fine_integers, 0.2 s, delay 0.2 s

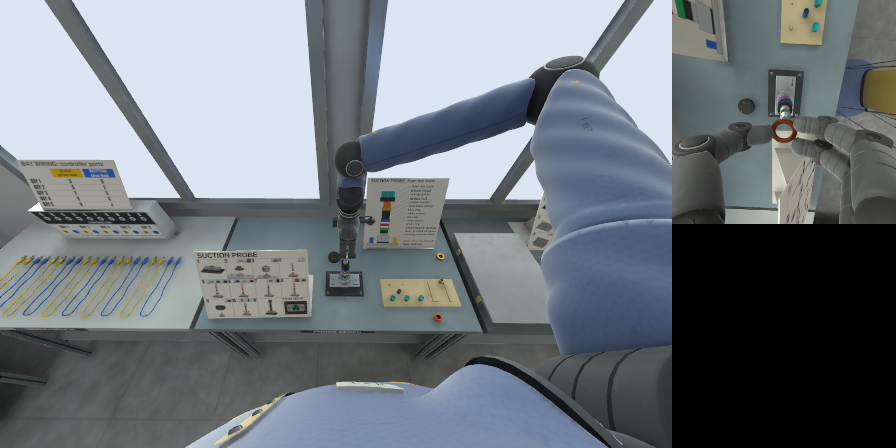R 601 -128 282, 1 1 -100, -99 17 0, 22, tips 0 -24 159, 15 20 160, -15 20 160. Base. Head -9 48. Camera 135 -18 947, 66 -10 -75, -16 -99 0
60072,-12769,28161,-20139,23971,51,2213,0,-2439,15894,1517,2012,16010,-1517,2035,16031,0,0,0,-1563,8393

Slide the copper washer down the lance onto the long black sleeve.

59887,-12714,23055,-20047,23869,63,763,0,-1782,15548,1517,1523,15793,-1517,1402,15767,0,5,3,-1561,8393
